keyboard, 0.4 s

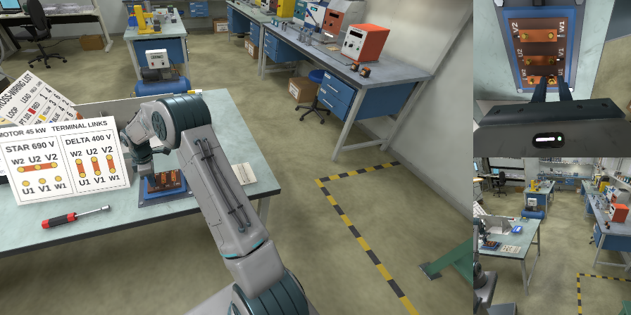R -333 651 566, 0 100 0, 33 0 -94, 21. Base. Camera 722, 0 68 73, 100 0 0

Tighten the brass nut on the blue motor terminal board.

> f1 s1 q11 x13
